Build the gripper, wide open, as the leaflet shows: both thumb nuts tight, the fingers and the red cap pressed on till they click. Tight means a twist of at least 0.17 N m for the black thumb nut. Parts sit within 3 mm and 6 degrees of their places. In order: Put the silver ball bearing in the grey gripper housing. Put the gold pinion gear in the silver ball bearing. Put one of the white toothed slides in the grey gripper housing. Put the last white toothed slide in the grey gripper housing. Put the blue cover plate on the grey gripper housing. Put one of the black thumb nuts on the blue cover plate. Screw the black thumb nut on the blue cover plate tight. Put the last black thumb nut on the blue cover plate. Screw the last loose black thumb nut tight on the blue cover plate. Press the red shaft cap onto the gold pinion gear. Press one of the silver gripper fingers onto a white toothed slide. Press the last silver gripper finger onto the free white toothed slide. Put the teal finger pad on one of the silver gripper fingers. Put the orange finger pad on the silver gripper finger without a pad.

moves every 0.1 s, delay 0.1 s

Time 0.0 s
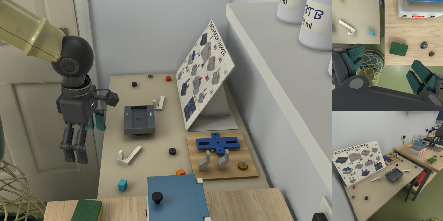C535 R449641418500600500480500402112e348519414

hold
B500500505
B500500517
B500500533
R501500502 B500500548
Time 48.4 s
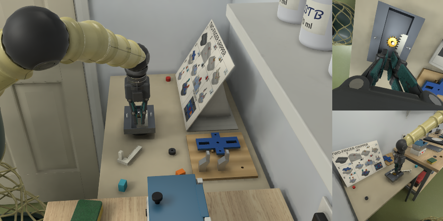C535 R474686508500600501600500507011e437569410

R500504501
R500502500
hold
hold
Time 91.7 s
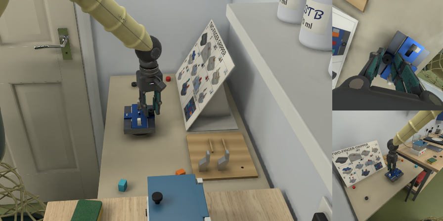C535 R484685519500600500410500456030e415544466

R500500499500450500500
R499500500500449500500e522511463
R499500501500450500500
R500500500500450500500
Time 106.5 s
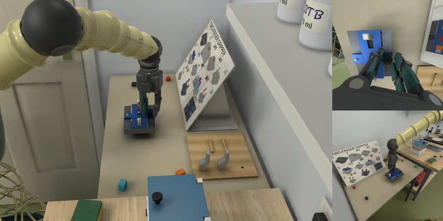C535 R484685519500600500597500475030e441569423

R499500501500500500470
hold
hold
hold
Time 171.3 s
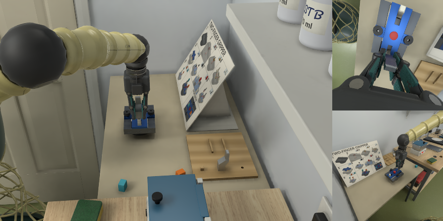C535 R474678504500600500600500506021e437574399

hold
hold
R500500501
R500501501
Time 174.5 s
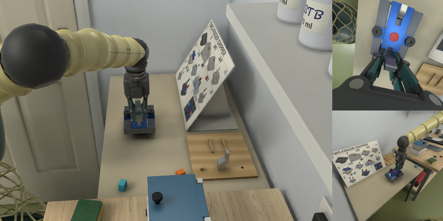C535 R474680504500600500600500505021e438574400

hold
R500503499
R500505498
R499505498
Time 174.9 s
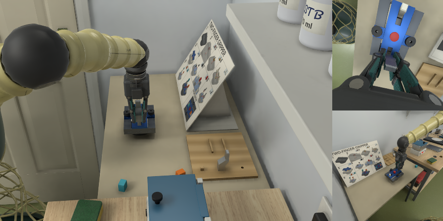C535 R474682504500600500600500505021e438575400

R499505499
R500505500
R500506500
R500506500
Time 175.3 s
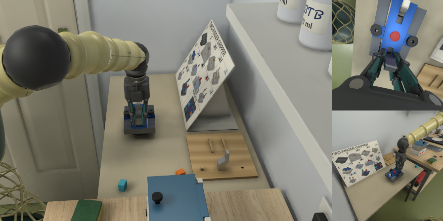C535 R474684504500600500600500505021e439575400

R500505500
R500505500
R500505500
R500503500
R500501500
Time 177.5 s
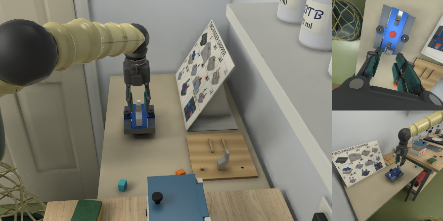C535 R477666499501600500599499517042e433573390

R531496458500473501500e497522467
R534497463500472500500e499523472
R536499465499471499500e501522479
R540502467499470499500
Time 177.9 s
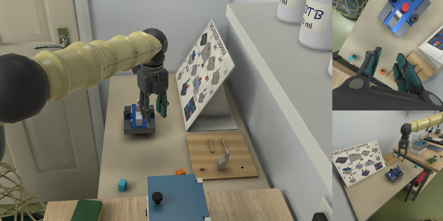C535 R492664481500600501583500556042e432583378

R541504471500471500500
R543506475500471500500
R544509479499471499500e512520501
R546511485499472499500e516521508
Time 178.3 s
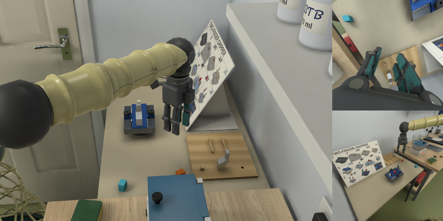C535 R510666468499600501550500587042e436592376

R548514489500473499500e518519515
R549515492500474499500e518519518
R547514493500475499500e518519520
R537513495500480499500e515516517
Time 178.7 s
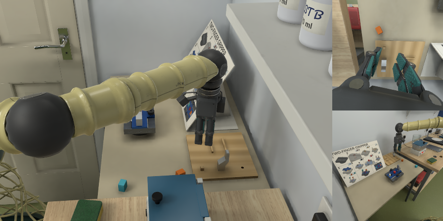C535 R529671463499600500516500599042e442599381

R525513496499486498500e510512511
R513511499499492498500
R504508501
R500505501
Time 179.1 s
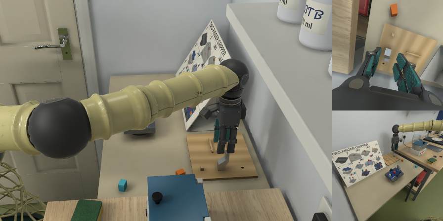C535 R541677461499600500492500600042e447605387

hold
hold
hold
R499507501
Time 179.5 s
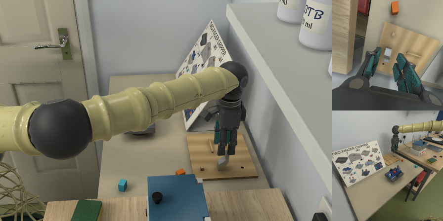C535 R541678461500600500492500600042e447605387

R499515501
R499523501
R500527502
R500527502e504514500
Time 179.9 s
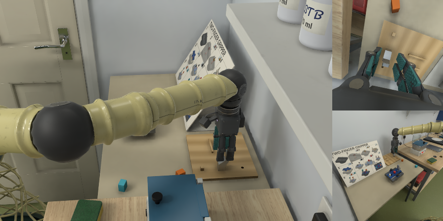C535 R541688461500600500492500600042e449608387

R499524501e503514498
R499518500
R499513500
R499506501
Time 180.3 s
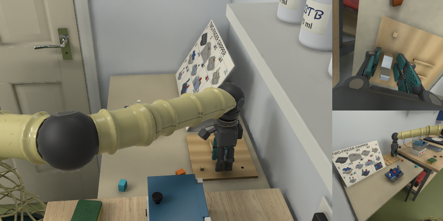C535 R540696461500600500492500600042e450612387

hold
hold
R500500500500500500460
R500500501500500500460
R500499501500500500460
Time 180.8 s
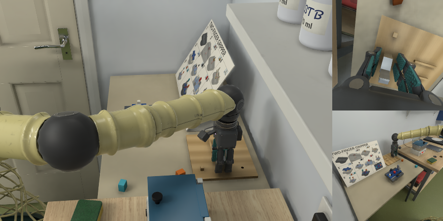C535 R540697461500600500492500600032e450613387

hold
hold
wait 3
R498491501
R496483504500502500500
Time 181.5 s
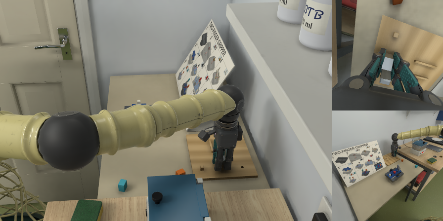C535 R540697461500600500492500600021e450612387

R487480512500508500500
R476483522500514500500e496486500
R470482530500519500500e496483503
R466481535500523501500e497481507
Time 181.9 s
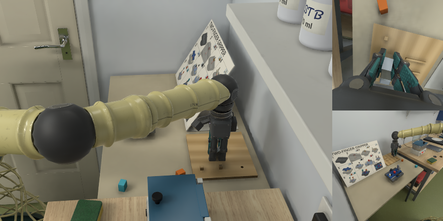C535 R533689468501600500508500600021e448605387

R465481537500524501500e497479510
R464482538500524501500e497479512
R463484539500524501500e497479514
R463487540500525500500e498479517
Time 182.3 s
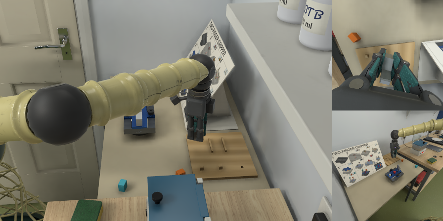C535 R518681485500600500544500590021e446595392

R463488540500525500500
R462488540501525501500
R462490540501525501500
R462492539500525501500e498480525
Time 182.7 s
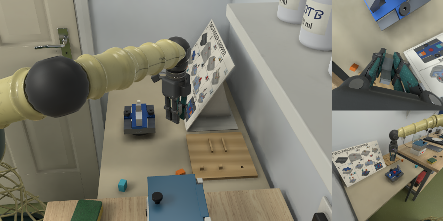C535 R501676502500600500574500567021e445585402

R463494539500525500500e498482527
R463496538500525500500e496480529
R462497539500525500500e495479532
R462498539501524501500
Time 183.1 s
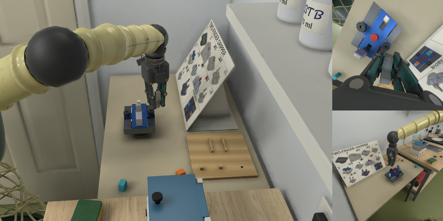C535 R487674517501600499592500538021e444578412

R469500533501521501500
R477503524500515500500
R488507513500508500500
R496510504
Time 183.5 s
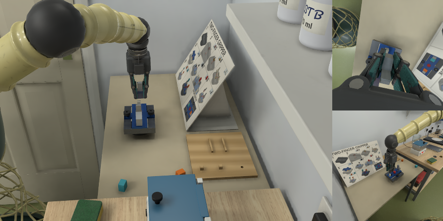C535 R472674532501600499600500507021e442570427

R500508500e504506498
hold
hold
hold
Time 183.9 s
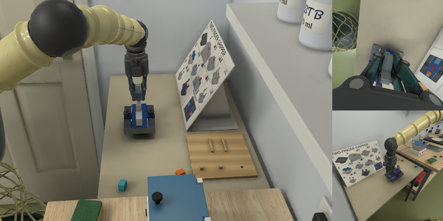C535 R472677533500600500600500506021e443571427

R500500500500501500500
R500502499
R500503498
R500504499
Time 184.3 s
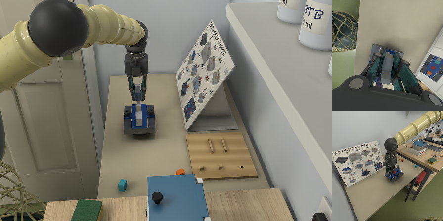C535 R472678533500600500600500505021e443571426

R500505500
R500505500
R500505500
R500505500
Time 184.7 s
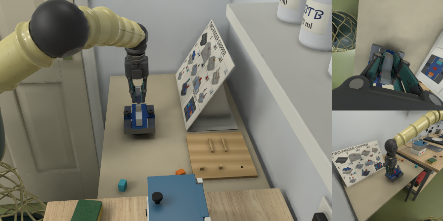C535 R472680532500600500600500505021e443572427

R500504500
hold
hold
hold
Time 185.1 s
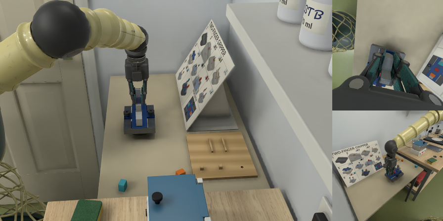C535 R472681532500600500600500505021e444573427

R499503501
R499506502
R499506502
R500505501
R500505501
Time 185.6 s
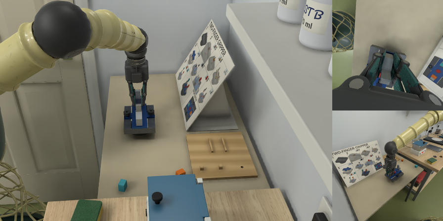C535 R472683533500600499600500505021e444573428

R500505501
R499505501
R499506501
R499504501
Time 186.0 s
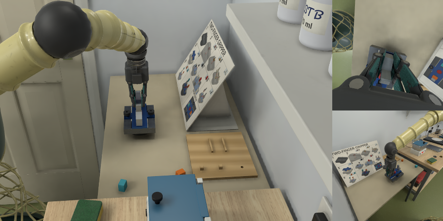C535 R472684532500600499600500505021e444573429

R499502501e502504498
hold
hold
R500500500500500500500
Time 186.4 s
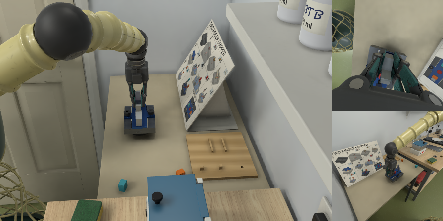C535 R472684532500600500600500505021e445574428

hold
hold
hold
R500500501500500500514
R500500501500500500510
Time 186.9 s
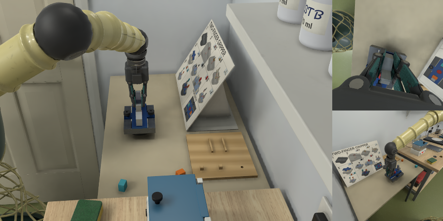C535 R472684532500600500600500505021e445574428

hold
hold
hold
hold
R499488501
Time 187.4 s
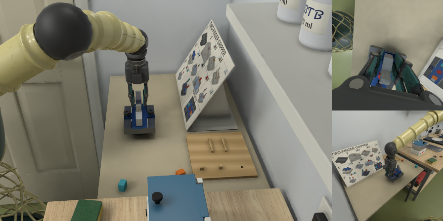C535 R472684533500600500600500505031e445574428

R499474501
R499461498e490487489
R499457493500500500510e488486483
R499466474500503500500e485486470
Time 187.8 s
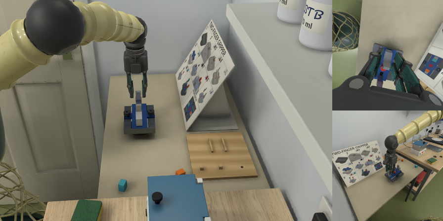C535 R472671532500600500600500505031e442570426

R497480456500505500500e483489456
R496486448500506501500e482493451
R496486447500506501500e480495450
R495489447499506501500e479497451
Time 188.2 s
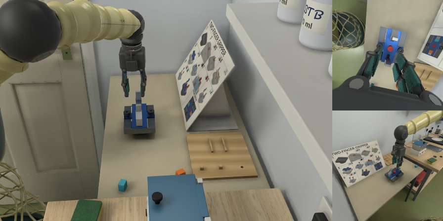C535 R471662513500600501600500498041e434565409

R494494447499506500500e479500452
R494499447499506500500e479504452
R495501446499506501500e478507453
R496501445499506501500e476509453
